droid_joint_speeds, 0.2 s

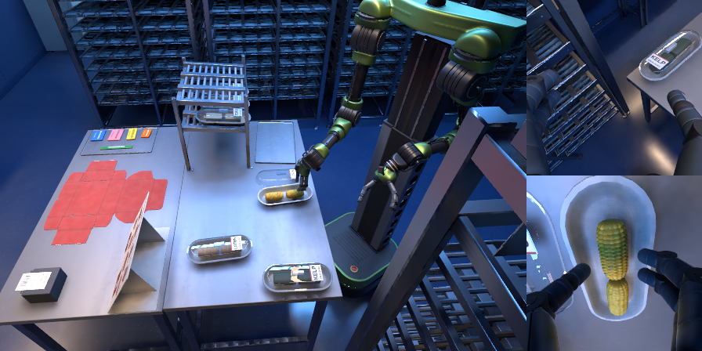R joints -20 -2 89 -34 -107 -48, 426 -168 98, 15 -3 -99, 37 93 2, 50, tips 0 -34 146, 12 33 147, -12 33 147. L joints -6 -43 140 11 -45 81, 379 247 325, 73 46 -50, 32 -88 -34, 116, tips 0 68 146, 12 -66 147, -12 -66 147. Torso joints 833. Base. Camera 1218 717 1289, -39 -61 -69, -84 54 0

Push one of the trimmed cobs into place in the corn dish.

[0.03, 0.02, -0.07, 0.00, 0.06, 0.01, 0.61, 0.000, 0.000, 0.000, 0.000, 0.000, 0.000, 0.000, 0.000, 0.000, -0.03, -0.01, 0.01, -0.04, 0.01, 0.04, 0.08, 0.000, 0.000, 0.000, 0.000, 0.000, 0.000, 0.000, 0.000, 0.000, 0.000, 0.000, 0.000, 0.00]
